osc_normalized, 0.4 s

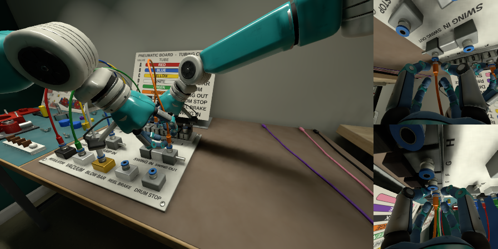R 583 99 74, 29 57 -77, -39 80 45, 32, tips 0 -22 123, 23 0 123, 0 23 123, -23 0 123. L 437 55 96, 38 -51 -77, 24 86 -45, 32, tips 0 23 123, 22 0 123, 0 -23 123, -23 0 123. Base. Head 0 25. Camera 169 0 249, 91 0 -42, 0 -100 0

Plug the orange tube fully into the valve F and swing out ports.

[0.000, 0.000, 0.000, 0.000, 0.000, 0.000, 0.50, 0.000, 0.000, 0.000, 0.000, 0.000, 0.000, 0.000, 0.000, 0.000, 0.000, 0.000, 0.000, 0.000, 0.000, 0.000, 0.000, 0.000, 0.000, 0.77, 0.000, -0.049, 0.000, -0.043, 0.000, 0.001, 0.000, 0.036, 0.001, 0.037, 0.000, 0.001, 0.000, 0.000, 0.000, 0.000, 0.000]
